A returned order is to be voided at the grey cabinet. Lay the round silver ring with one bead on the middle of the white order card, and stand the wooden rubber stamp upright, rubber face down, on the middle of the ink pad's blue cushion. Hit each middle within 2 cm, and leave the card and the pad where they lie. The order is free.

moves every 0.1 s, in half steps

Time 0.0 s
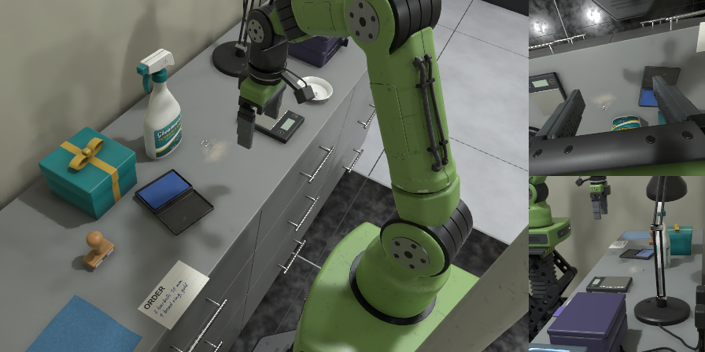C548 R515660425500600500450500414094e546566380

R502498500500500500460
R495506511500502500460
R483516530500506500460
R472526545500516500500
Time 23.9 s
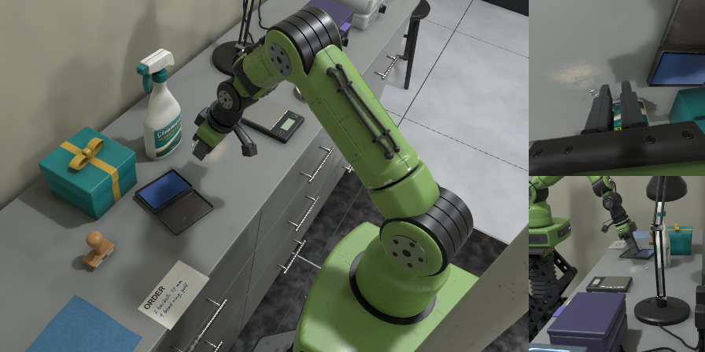C548 R485699447468593519449500414015e525593400

R479500613507508511500
R474506601
R479520571502502504500
R490530537
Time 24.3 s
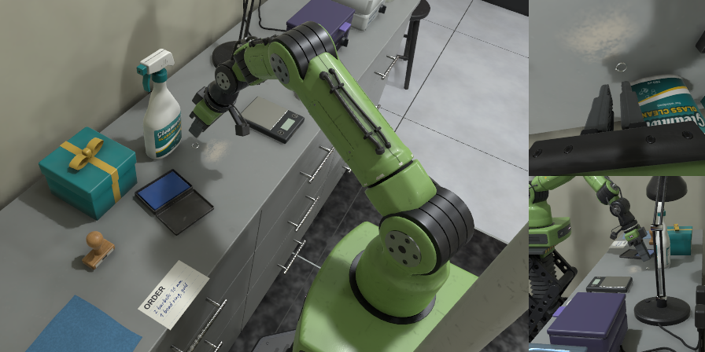C548 R482702466465591522447500415015e528605410

R497524510
hold
R500498498
hold
hold
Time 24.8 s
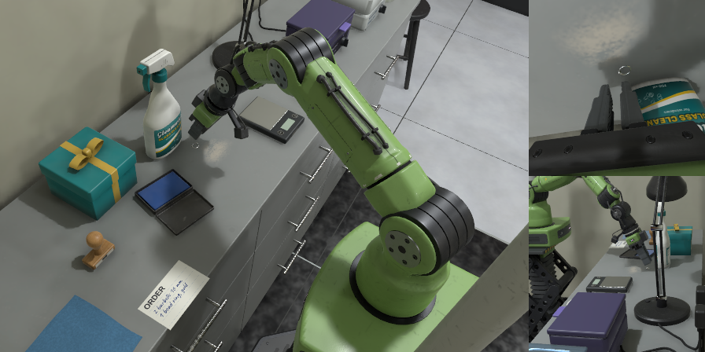C548 R481705467464591522447500415015e528609412

hold
hold
R502498496
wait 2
R500496500
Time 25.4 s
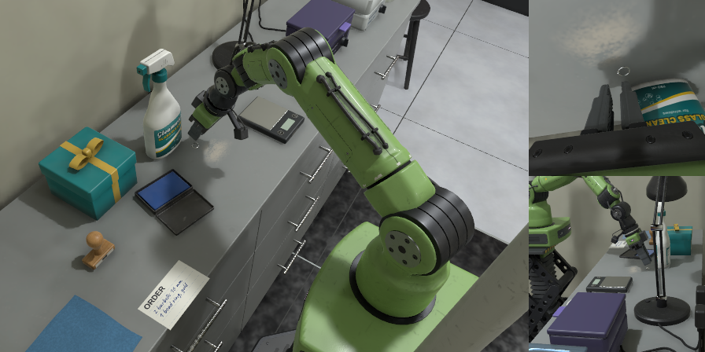C548 R481705466464591522447500415015e528609412

hold
hold
R500510496500500500495
R500520496500498500500
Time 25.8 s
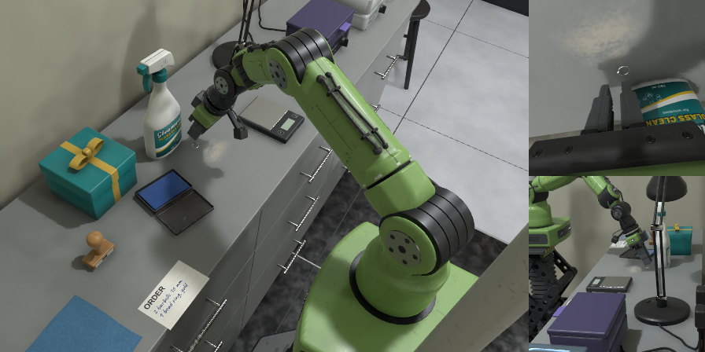C548 R481705466464591522447500415015e527609412

R498522496
R498516498500498500505
R500508500500498500515
hold
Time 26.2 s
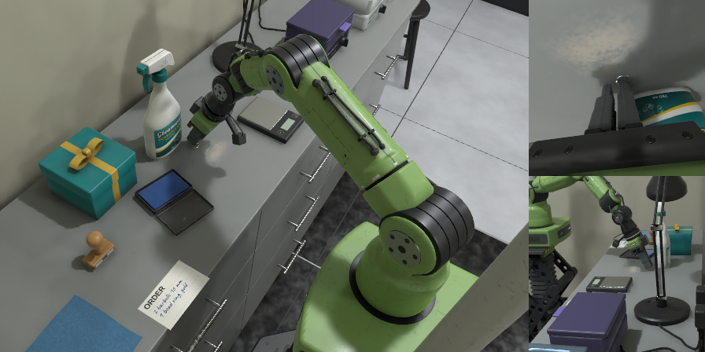C548 R480709466464591522448500414010e527612413

hold
hold
R502498498500500500487
hold
